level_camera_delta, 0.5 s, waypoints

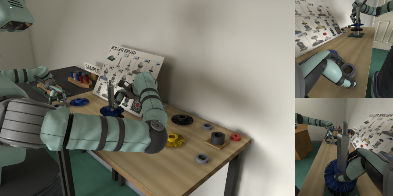R -147 436 920, -62 77 -15, -23 0 97, 25, tips 13 14 105, 13 65 105, 6 38 53. L -453 525 1127, 3 76 -64, -100 0 -6, 42, tips 13 -2 104, 13 -76 105, 5 -37 62. Base. Camera 537, 0 39 92, 100 0 0

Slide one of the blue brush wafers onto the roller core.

R500505500500500500485t500505500i500496500m500500500 L501500500500500500495t499496500i500504500m500501500 B500500500
